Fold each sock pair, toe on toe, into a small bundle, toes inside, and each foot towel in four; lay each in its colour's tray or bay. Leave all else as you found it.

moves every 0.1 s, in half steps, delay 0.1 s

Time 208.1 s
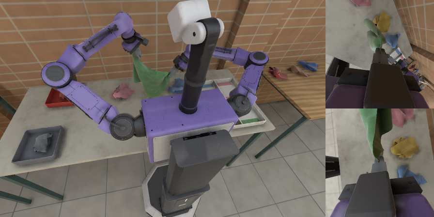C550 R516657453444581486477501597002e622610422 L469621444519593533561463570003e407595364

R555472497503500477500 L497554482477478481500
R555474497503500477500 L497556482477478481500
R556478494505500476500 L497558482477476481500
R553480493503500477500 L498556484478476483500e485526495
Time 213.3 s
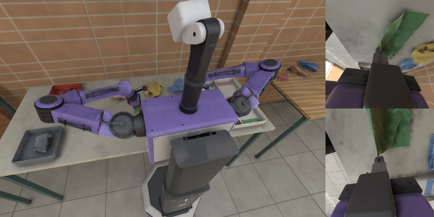C550 R544691424481598494479502598002e636615412 L475693409543590508486498599003e393621348

hold
R497504510495500498500 L494502511
R492506523490500496500 L488504524
R488510535485498495500 L485506537
R486510540482498494500 L481508544e506500526
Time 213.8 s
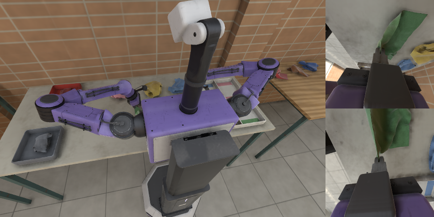C550 R544692426482598491479505598002e634614414 L474693411542590508486498599003e393621349

R487510542482498494500 L483510548
R489510541482498494500 L485512547
R487514542482498494500 L484514545
R486520545480498493500 L481520544
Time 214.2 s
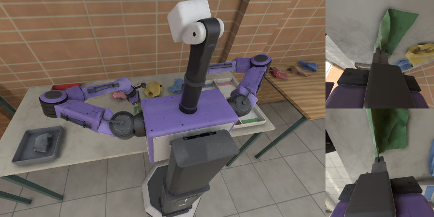C550 R541693433486597480478516596002e627613419 L472695419542590507486499599003e395621354

R484528545477498492500 L480530545
R481536544475498491500e437526541 L480536545
R482540540475498491500e436532539 L483540544
R485540537475498491500e436534535 L486540540
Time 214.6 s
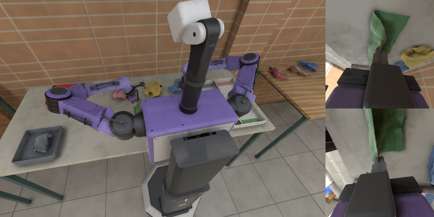C550 R539698441492594467478531593002e617615426 L469700427543590507486499599003e396621360

R491542530478498494500e444532527 L488540533
R494544526481498495500e453536522 L490542528499502503500
R495548524483498496500e456540518 L491544525
R495550524483498496500e455542516 L491546525498502501500
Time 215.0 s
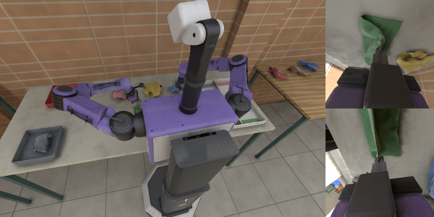C550 R537706446496589455478544587002e607621431 L467707432542590507486499599003e398623365

R496552521483498496500e449544517 L493546525498500501500
R494550518483498496500e450546514 L492544523498500501500
R496546512483498496500 L494540518498502501500
R497538510483498496500 L495534513498502501500
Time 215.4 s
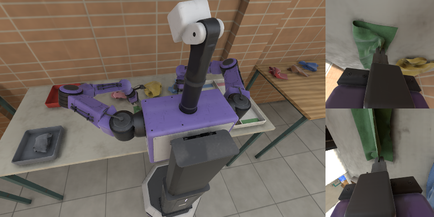C550 R536714450499584446479553582002e598628434 L466715436542590505486501599003e401627371

R500524506 L497520510
R501514502493500499500
hold
hold
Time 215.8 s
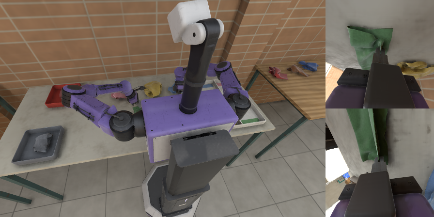C550 R535718451501580440479559578002e592634435 L466719438543590504487502599003e402629373

hold
R502500504 L497502508
R500500506 L495502513
R501500508 L493502516
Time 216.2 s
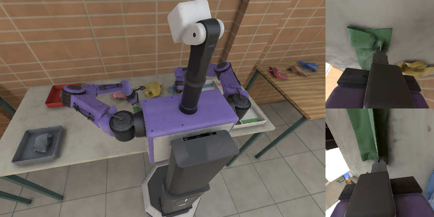C550 R536718451501580440479559578002e592634435 L466719438543590504487502599003e402629373

R500500506500500500514 L493502516501500502514
R500500506500500500509 L494502511501500502510
R499498503500500500506 L499500507500500500509
hold
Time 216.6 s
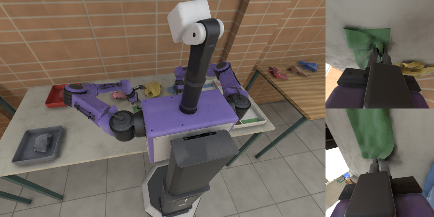C550 R536718453501580440479559578011e591634435 L465719440542591504487502599013e403629375

R498496501500500500514 L500498500500500500515
R497488510 L496492500
R497476519 L491482499501500502504
R495464530 L483468496e487492479
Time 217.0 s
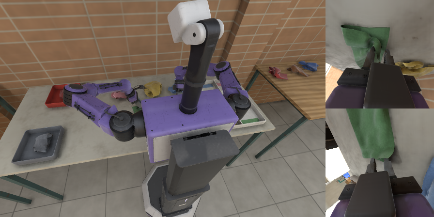C550 R535717453501580440479559578025e591634435 L465718441542590504487502599034e403629375

R494454537500500500505 L476456495500502500503
R496448536 L470448491
R501448528502502499505 L467444488500500500504
R510454513511510495500 L464444487
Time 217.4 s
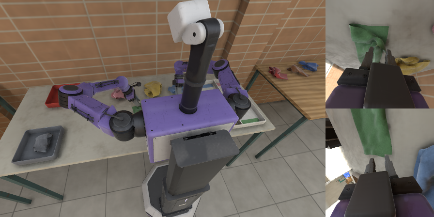C550 R534709459501580440479559578035e588631436 L461711439542591504487502599041e401627371

R519458499520518492505e557448492 L462446486501502502503
R526460485528522489500e575442487 L457450485505514507500
R529460475530524488505e581436477 L455454480508526514503
R532462472531526487500 L451456475512536519500
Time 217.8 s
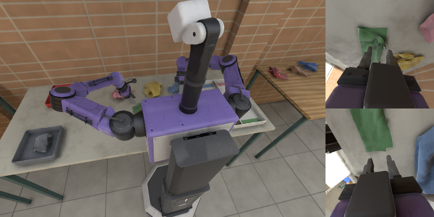C550 R538702459500587450491549586045e595623434 L453702437540591504491499600047e398623364

R533466469530526488505 L449458471513538521504
R530472473530526488500 L454464471513540521500e488494461
R524478475529524490500 L462470477513538521500e492498469
R517486482519516494500 L477480486509526516500e493502479
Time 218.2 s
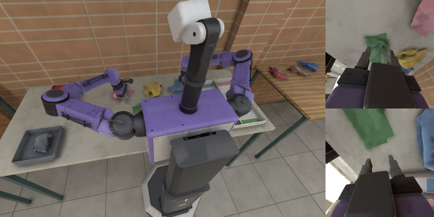C550 R543696454500595468508532594050e608612429 L445695432530595504514492599051e395621356

R510494492509508496500
hold
L498502501500502500500
R498500501
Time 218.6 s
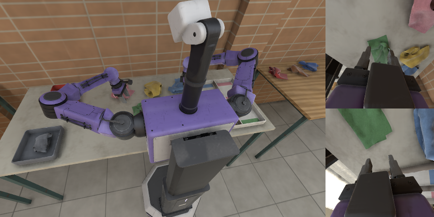C550 R545695453500597474514526596050e612609427 L443693431525597504523490597051e394621354

hold
hold
R495504504504506498503 L514506507500512504503
R489510509510512498495 L526514515502526510496
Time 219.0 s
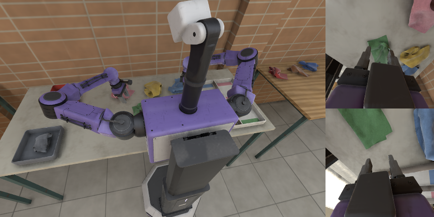C550 R544695453500597474515525596053e612609427 L443693431525597504525490596053e395621354

R481516512512518497500 L538522523502536514500
R479520513514520498500 L544526527502538514496
R475522512514520498500 L550528531502538514500
R470522512514518498496 L553530534503538514500
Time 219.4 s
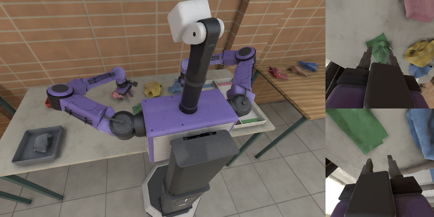C550 R542698455500598481525519595045e609608427 L449697435518598500544492590045e398620363

R469522513512518497500 L556530537503540514500e541506574
R469522513512518497500 L555528538503540514497
R473522513514520497500 L553528534503538514507
R475520512514520498495e474500506 L549528530503538514500
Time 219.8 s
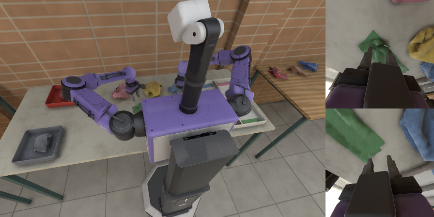C550 R536702457500599489535511593041e604607429 L458702441509600498564495576042e405620376

R480516510514518498500 L541524522503538514500
R483514507513518499500 L532518519503536514500
L519510514504526509500
R496504500504506500500 L509504507502514506503
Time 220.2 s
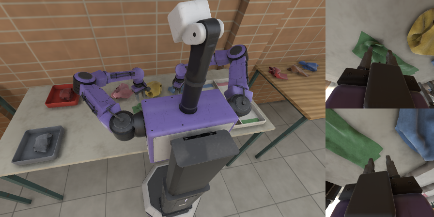C550 R533705459500600497546503589036e599607430 L465706446501600499580500560042e413621386

hold
L500500500500500500495
hold
L500500500
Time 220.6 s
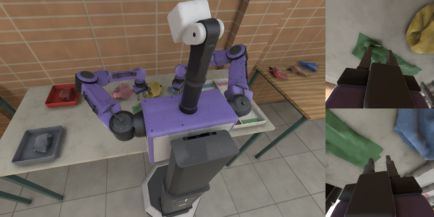C550 R533705459500600498547502588036e599606430 L466706446499600499582501557040e414621387

hold
hold
R498504501500512500500 L499500498500516500500
R496508502500524500500 L499500498500530500500
R494512502500534500500 L499502498500542500500e495516498
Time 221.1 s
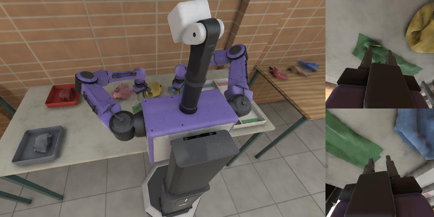C550 R532705459500600498550502586036e598606430 L466706446499600499585501553040e414621387

R494512500500536500500 L499504498500544500503
R494514500500536500500 L499506498500546500500
R494514500500534500503e482500503 L500506500500546500495
R494516500500536500500e484500502 L500506500500546500500
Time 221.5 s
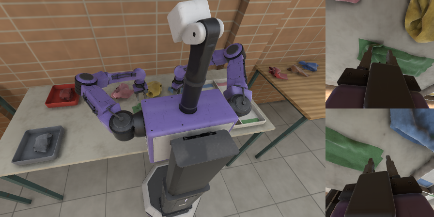C550 R531708459499600498568502574037e595605430 L465707446499600499596501529043e413623387

R494516500500536500496e484502502 L499506503500544500500
R494516500500536500500e484502502 L497506503500544500500
R493514499500534500500e484500502 L496508502500544500500
R494514500500534500500e482500503 L497508499500544500500
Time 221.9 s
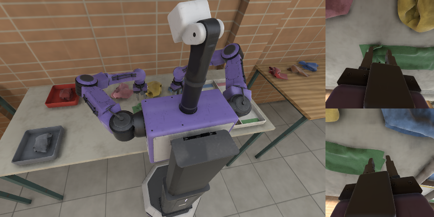C550 R530710459499600498582502557035e592606431 L465708446499600499600501501038e413625387

R494514502500536500500e482502503 L498508501500544500503
R494514502500536500500 L500508500500546500500
R494512500500536500503 L498508501500546500500
R496510500500534500500 L498504501502546499500
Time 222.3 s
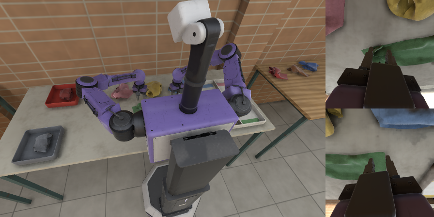C550 R529713460499600498592502538036e589606431 L465710447499600500597501474038e413627387

R497508499500534500496 L498504501502544499497e497516499
R499506498500524500500 L500504500500544500500
L500506500500544500500
L500506500500544500500
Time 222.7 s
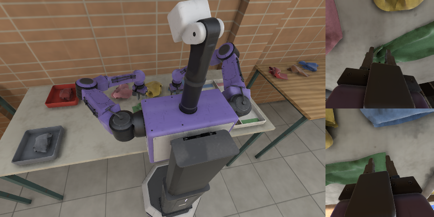C550 R529714459499600498598502521034e586605431 L465711447499600500584501446035e412630386

L500506500500544500500
L500504500500546500500e500510500
L498502501500544500500
L498502501500530500500
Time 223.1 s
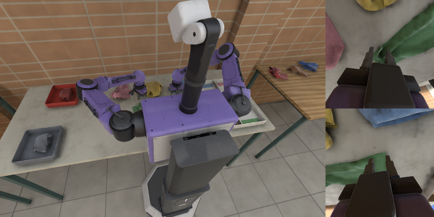C550 R529715459499600498598502520034e586605431 L465712447500600500566500425035e412631386

hold
L500500500
hold
hold
R500510500 L504510500500500500493
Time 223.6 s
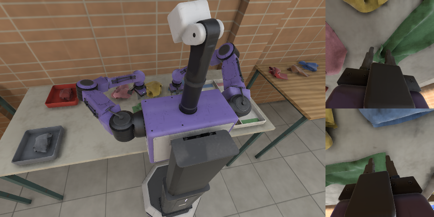C550 R529714459498600498598502521034e586605431 L464712447500600500561500421035e412632386

R501522502 L507520501500500500487
R501530502 L507528501e507516506
R501530502 L505528502e506520504
R498524501 L503528501
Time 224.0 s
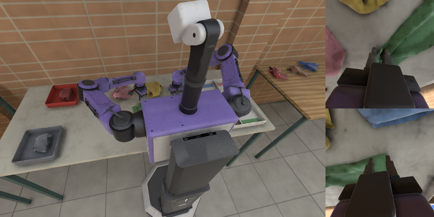C550 R529718460499600498598502521034e585608432 L466715447500600500561500421022e413634387

R498520501 L501524502
R498514501 L500522500
R500510500 L500516500
L500510500
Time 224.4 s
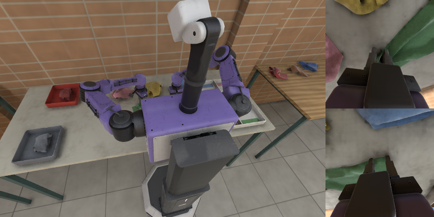C550 R529721460499600498598502521034e584609433 L466719448499600500561500421022e414636388

hold
hold
hold
R500504500500500500490 L501500502500500500495
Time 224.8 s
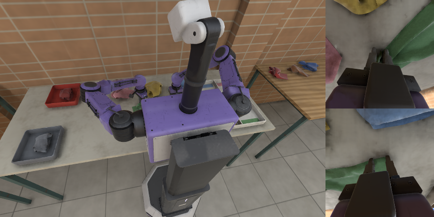C550 R529721460499600498598502521034e583609433 L466720448500600500561500421022e414636388

R502504499500500500490
R502504499500500500503
L500500500
R500504500500500500490 L500500500500500500493
